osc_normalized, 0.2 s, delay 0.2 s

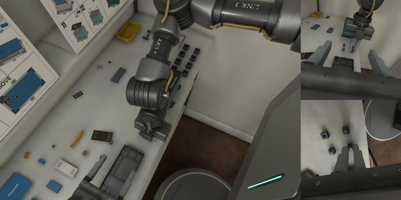R 370 -29 876, 0 0 -100, -99 -12 0, 13. L 382 135 983, 12 -98 -14, -99 -12 0, 84. Base. Camera 239 205 1585, 27 -43 -86, -83 -56 2

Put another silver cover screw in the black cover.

[0.000, 0.000, 0.012, 0.001, -0.004, 0.001, 0.70, 0.000, 0.000, 0.000, 0.000, 0.000, 0.000, -0.52, 0.000, 0.000, 0.000]
